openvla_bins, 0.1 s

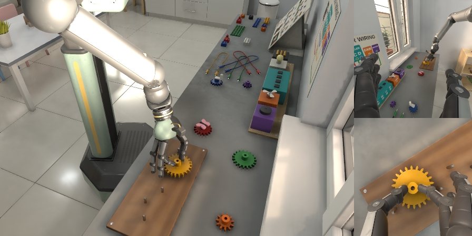R -1 132 862, 25 92 31, -78 38 -50, 16, tips 0 -18 145, 23 78 145, 0 15 146, -23 78 145. L 177 -572 1134, -1 70 -71, -99 8 9, 126, tips 0 76 145, 23 -74 147, 0 -74 147, -23 -74 147. Camera 714, 0 -76 -65

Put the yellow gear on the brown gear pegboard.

128 130 129 128 128 128 2 128 128 128 128 128 128 128 128 128 128 128 128 128 128 128 128 128 128 255 128 128 128 128 128 128 128 128 128 128 128 128
